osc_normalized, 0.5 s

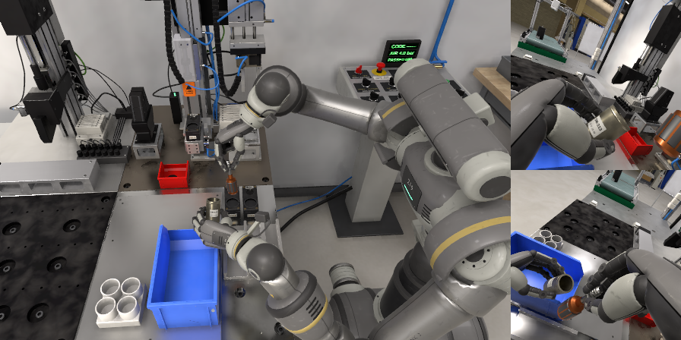R 580 -92 268, 1 31 -95, 100 -9 -2, 0, tips 11 34 103, 21 48 105, 5 42 104, -8 34 47, -18 35 43. L 626 -33 179, 10 -94 -34, -99 -4 -16, 28, tips 12 -18 104, 18 -59 105, 4 -59 105, -11 -59 102, -23 -54 92. Camera 562 535 836, -5 -73 -68, -100 6 0

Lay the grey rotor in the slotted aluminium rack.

[-0.262, 0.222, -0.508, 0.055, -0.024, 0.115, 1.00, 0.000, 0.000, 0.000, 0.000, 0.000, 0.000, 0.000, 0.000, 0.000, -0.006, 0.011, -0.004, 0.000, 0.000, 0.000, 0.111, 0.121, -0.006, 0.480, -0.079, -0.251, 0.67, 0.000, 0.000, 0.000, 0.000, 0.000, 0.000, 0.000, 0.000, 0.000, 0.000, 0.000, 0.000, 0.000, 0.000, 0.000]
